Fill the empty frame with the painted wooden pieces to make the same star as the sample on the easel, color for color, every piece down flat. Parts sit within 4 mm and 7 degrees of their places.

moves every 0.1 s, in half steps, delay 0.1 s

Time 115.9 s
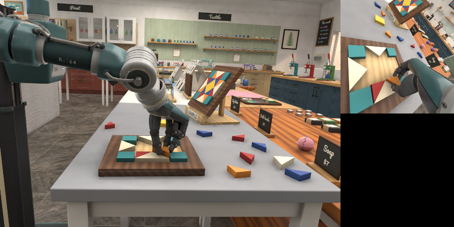C512 R500555391500600500562500578017t515530624i524563625m506562625r490542556l478542551e407492361

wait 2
Rt500508498i499495499m500496499r500501500
Rt500503500i500498500m500499500
Rt500499500i500501500m500501500r500499500
Rt500499500i500501500m500501500r500499500
Rt500498500i500502500m500502500
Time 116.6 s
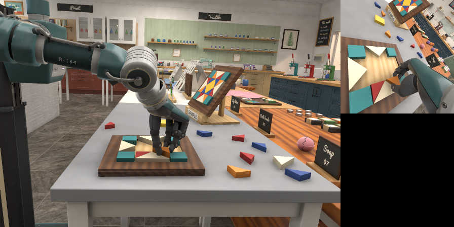C512 R500555391500600500562500578020t515529624i524564625m506564625r490542556l478542551e407492361

Rt500498500i500503500m500502500
Rt500494500i500506500m500507500r500500501l500499501
Rt500488500i500510500m500512500r500498503
R499500502t500487500m500510500r500499506l501498505
Rt500492500l501499503
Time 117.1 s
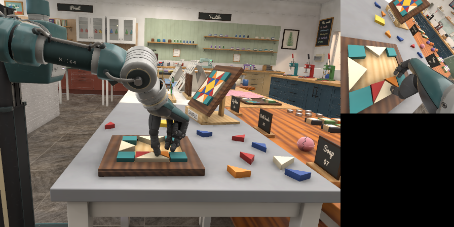C512 R500555390500600500562500578041t515518624i524574625m506574625r490540559l478541553e407492361

Rt500499500r500500503l501499506
Rm501502500r500500502
R499496502r500500502l500499504
R510482500500506500500t501502500r500500502l500500502
R529466496500518500500r500500502l500500501
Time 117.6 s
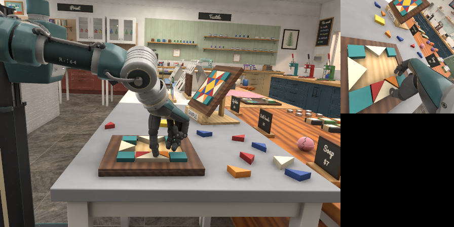C512 R501554390500600500563500577044t515517624i524575625m507577625r490540564l479539559e408492361

R565470487500538500500t500501500m500499500r500500502
R595486479500556500500
R616498474500566500500
R619502473498570499500
R616504474498570499500
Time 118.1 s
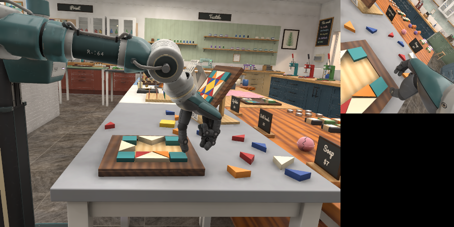C512 R528551383499600501594501534042t515518624i524575625m507576625r490540566l479539559e423491367

R608506475498566499500
R584520481497552498500e575496553
R552534488497534498500e556502542
R525524493498516496500
R504508498498506499500
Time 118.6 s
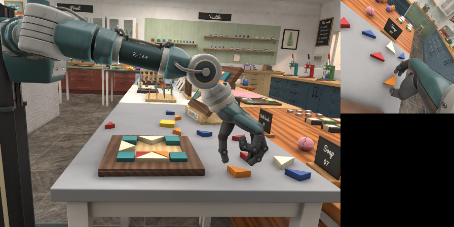C512 R544556379499600500600501502042t515518624i524575625m507576625r490540566l479539559e439491378

R497498500
hold
hold
R498498503
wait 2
R495496504
hold
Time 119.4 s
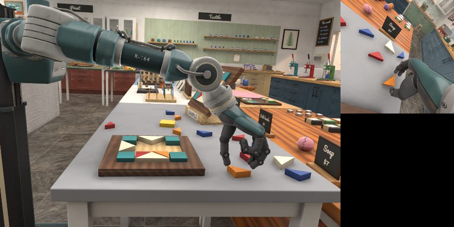C512 R544556379499600500600501501042t515518624i524575625m507576625r490540566l479539559e439491378

hold
hold
R499512502
R499526502
R499526502
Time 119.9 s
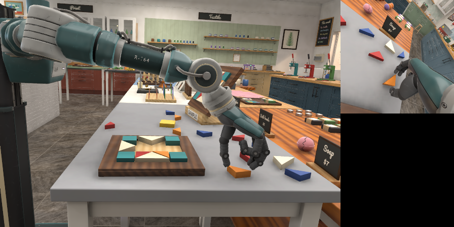C512 R544560379499600500600501501042t515518624i524575625m507576625r490540566l479539559e439492379

R499518502
hold
hold
R496498502
hold
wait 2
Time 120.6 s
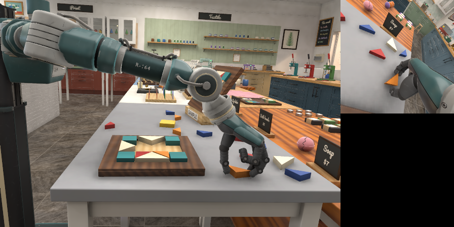C512 R544561379499600500600501501042t515518624i524575625m507575625r490540566l479539559e440494379

Rt500505500i499494500m500495500
Rt500511500i499488500m500489500
Rt500511500i500488500m500488500
Rt500510500i500494500m500490500
Rt500498500i500494500m500494500
Rt500504499i499496499m500499499
